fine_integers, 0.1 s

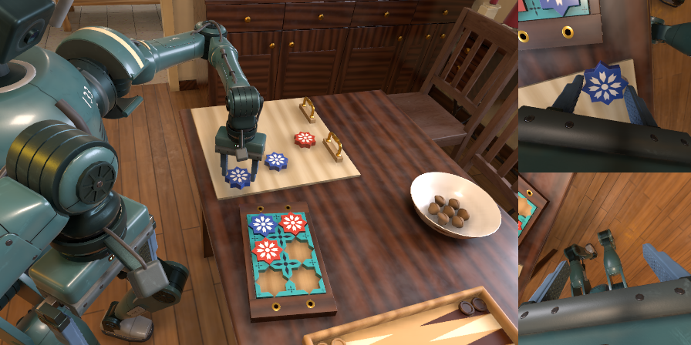R 310 -201 290, 0 0 -100, -18 -98 0, 110. L 329 267 78, 0 0 -100, -100 -6 0, 62. Base. Camera 495 -372 701, -13 72 -68, 97 25 8
31022,-20130,28970,-31280,2844,-37,11000,32904,26698,7805,-22859,21539,55,6217,0,0,0

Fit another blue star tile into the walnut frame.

31017,-20138,28977,-31267,2844,-25,11000,36490,20849,7905,-22663,21731,-81,5439,-7,3,0
